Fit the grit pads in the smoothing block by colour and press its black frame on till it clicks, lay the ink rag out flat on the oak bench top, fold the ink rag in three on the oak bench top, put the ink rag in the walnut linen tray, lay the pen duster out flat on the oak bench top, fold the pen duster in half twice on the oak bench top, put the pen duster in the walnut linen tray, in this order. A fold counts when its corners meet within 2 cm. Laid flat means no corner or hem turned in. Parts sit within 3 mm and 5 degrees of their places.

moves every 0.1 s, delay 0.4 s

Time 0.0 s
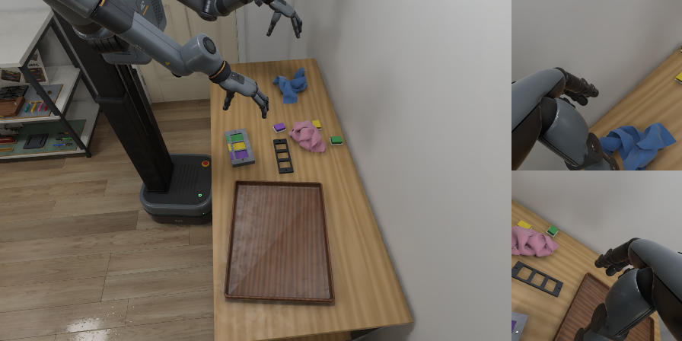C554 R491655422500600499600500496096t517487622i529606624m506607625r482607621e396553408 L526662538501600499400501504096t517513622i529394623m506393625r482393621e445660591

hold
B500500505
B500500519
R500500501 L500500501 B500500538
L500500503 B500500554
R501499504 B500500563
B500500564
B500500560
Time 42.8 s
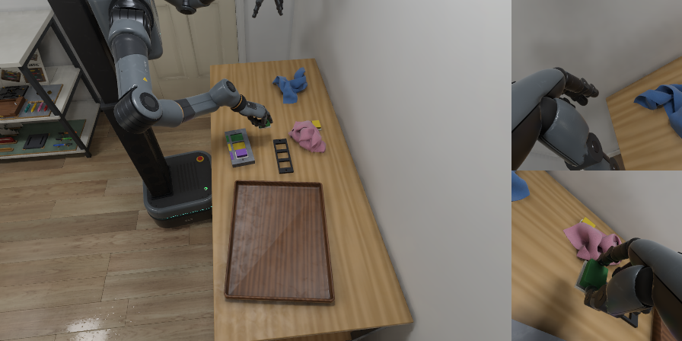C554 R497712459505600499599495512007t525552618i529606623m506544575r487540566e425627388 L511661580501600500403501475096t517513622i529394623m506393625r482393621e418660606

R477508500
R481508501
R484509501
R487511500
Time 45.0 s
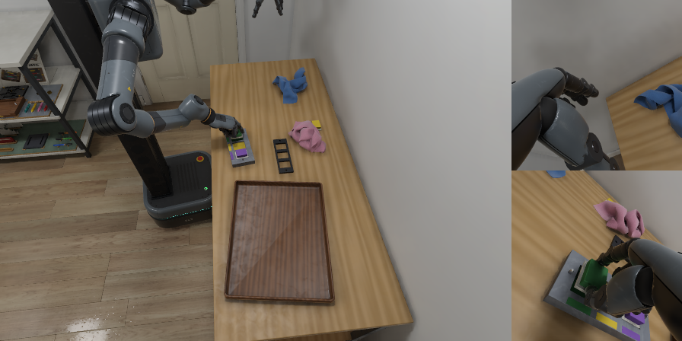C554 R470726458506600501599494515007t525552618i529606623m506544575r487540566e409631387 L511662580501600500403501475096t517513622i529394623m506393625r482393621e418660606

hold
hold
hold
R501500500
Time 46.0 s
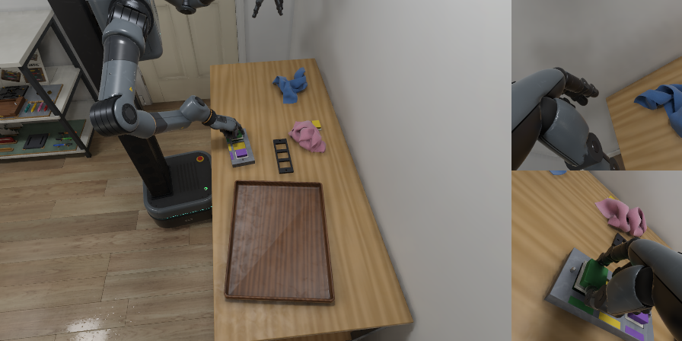C554 R471728458505600501599495515007t525552618i529606623m506544575r487540566e409632387 L511662580501600500403501475096t517513622i529394623m506393625r482393621e418660606

R499502500
hold
R500501500
hold
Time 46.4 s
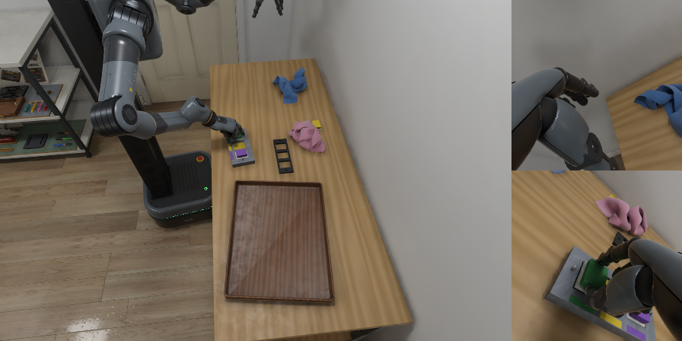C554 R471729458505600501599495514007t525552618i529606623m506544575r487540566e409633388 L511662580501600500403501475096t517513622i529394623m506393625r482393621e418660606

hold
hold
hold
R500501500
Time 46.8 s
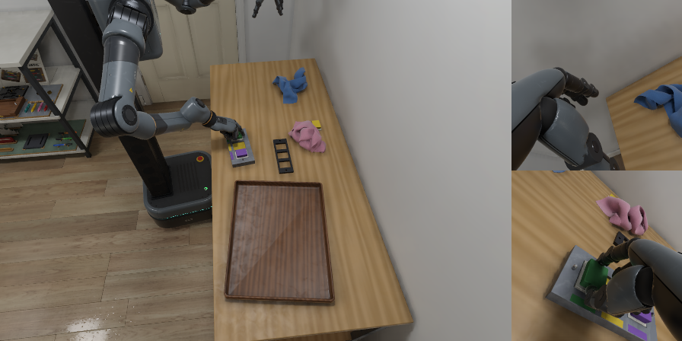C554 R471730458505600501599495514007t525552618i529606623m506544575r487540566e409633388 L511662580501600500403501475096t517513622i529394623m506393625r482393621e418660606

hold
hold
hold
Rt501508496i499491503
Rt500501500i500499500
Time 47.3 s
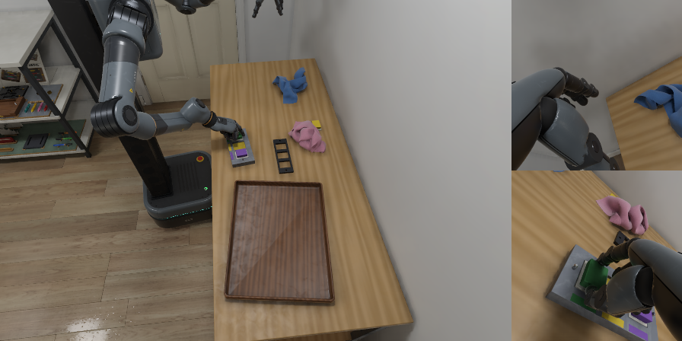C554 R471730458505600501599495514007t525552618i529606623m506544575r487540566e409633388 L511662580501600500403501475096t517513622i529394623m506393625r482393621e418660606

Rt500499500i500501500
Rt500499500i500501500
Rt500498500i500501500
Rt500495501i500501500
Rt496474504i500499500
Rt495465506i500498501
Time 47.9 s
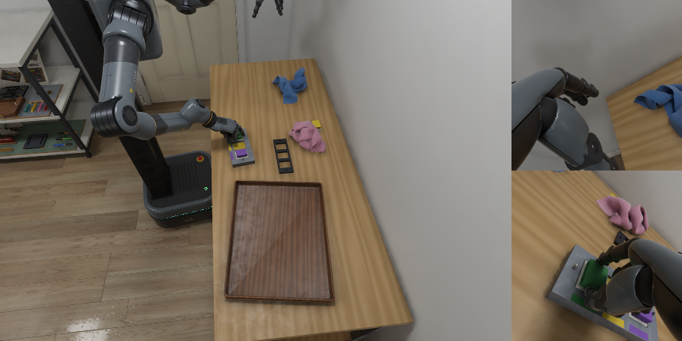C554 R471730458505600501599495514009t525550619i529608622m506544575r487540566e409633388 L511662580501600500403501475096t517513622i529394623m506393625r482393621e418660606

R499501500t494451504i500498501
Rt494445496i500499500
Rt496463494
Rt499487496
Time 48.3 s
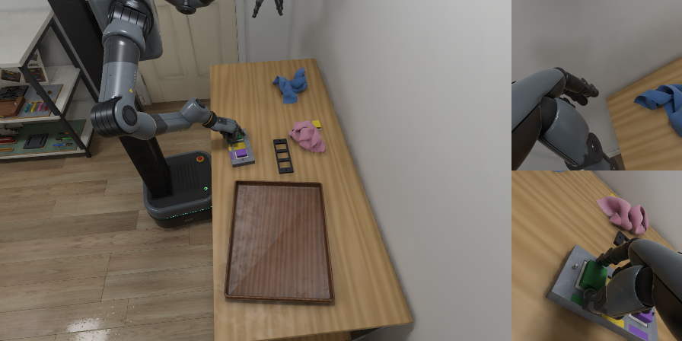C554 R471730458505600501599495514016t524543620i529608623m506544575r487540566e409633388 L511662580501600500403501475096t517513622i529394623m506393625r482393621e418660606

Rt500501500i500497501
hold
R500499500t500502501i500496502
R500497500
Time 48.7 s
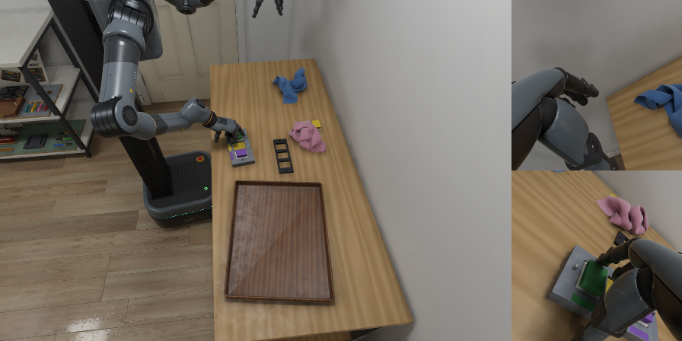C554 R471730458505600501599495514073t517486621i529607623m506544575r487540566e409634388 L511662580501600500403501475096t517513622i529394623m506393625r482393621e418660606

R500493500
R499489499i500496501
R499487499
R499485500
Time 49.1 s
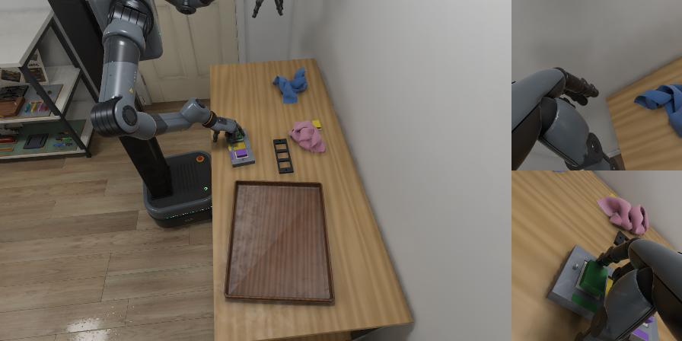C554 R471730458505600501599495514072t517487621i529607623m506544575r487540566e409634388 L511662580501600500403501475096t517513622i529394623m506393625r482393621e418660606

R500484501i500501500
R502485501i500502500
R505485501500499500500i500502500
R509485502499497500500
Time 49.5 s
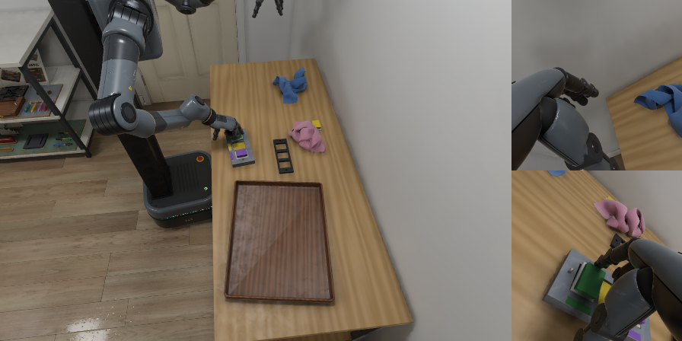C554 R471726458505600501599495514070t517487622i529603624m506544575r487540566e410630387 L511662580501600500403501475096t517513622i529394623m506393625r482393621e418660606

R514486504498494500500
R521486505498491499500e521486500
R527486506497489500500
R533486507497487500500
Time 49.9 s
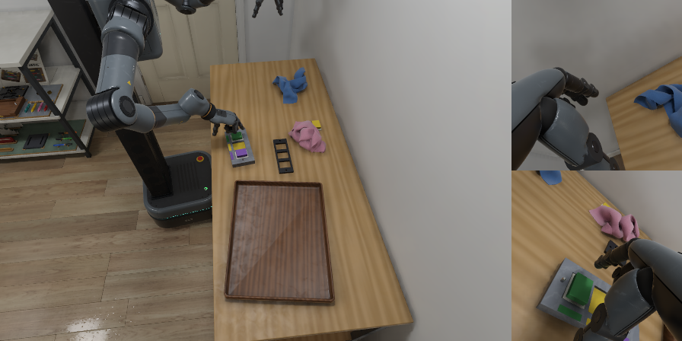C554 R472719458505600501599495515070t517487622i529604624m506544575r487540566e412624386 L511662580501600500403501475096t517513622i529394623m506393625r482393621e418660606

R537488508497485500500
R540488509496484500500
R543488509496483499500
R543489510497483499500
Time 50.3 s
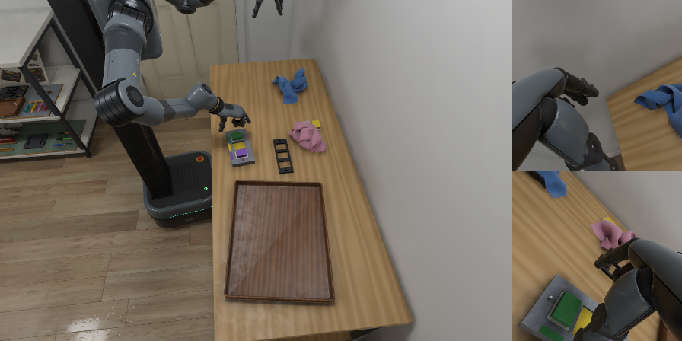C554 R480713460505600498596496527071t517487622i529605624m506544575r487540566e420619386 L511661580501600500403501475096t517513622i529394623m506393625r482393621e418660606

R542490510497483500500
R540490509497484500500
R538488509497484499500
R535488508498485499500
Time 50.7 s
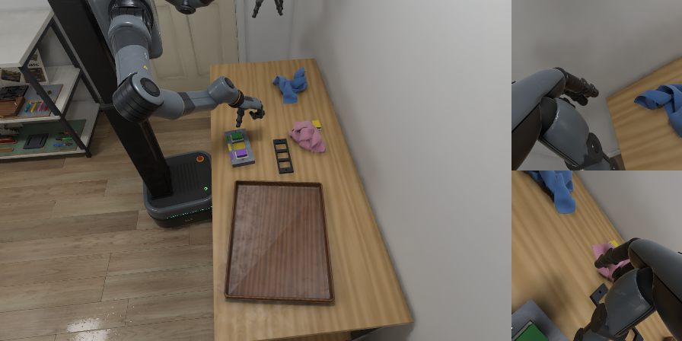C554 R497708464506600494587498549071t517487622i529605624m506544575r487540566e431617388 L511662580501600500403501475096t517513622i529394623m506393625r482393621e418660606

R533488508499486499500
R532488507499487499500
R532489507499487499500
R531490507500487498500
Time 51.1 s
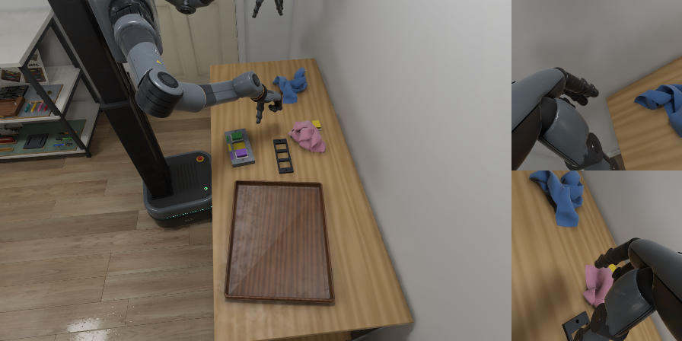C554 R515704468509599491572500569071t517487622i529605624m506544575r487540566e442617392 L511662580501600500403501475096t517513622i529394623m506393625r482393621e418660606

R532489507500487498500
R531489507499487498500
R531489508500486497500
R531490508500486497500
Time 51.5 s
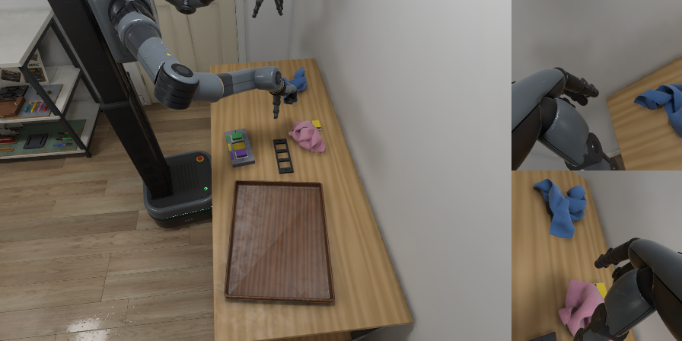C554 R529699472512599491557500582071t517487622i529605624m506544575r487540566e452615398 L511662580501600500403501475096t517513622i529394623m506393625r482393621e418660606

R531490508500487497500
R528492507500488497500
R526493507501488496500
R523494506501489497500
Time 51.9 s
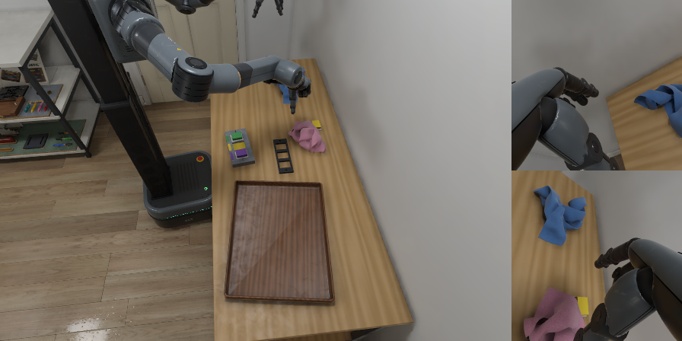C554 R543695475517598494539499592071t517487622i529605624m506544575r487540566e461616404 L511662580501600500403501475096t517513622i529394623m506393625r482393621e418660606

R520494505500491497500
R517494504500493498500
R515496504501494498500
R513496503501494498500
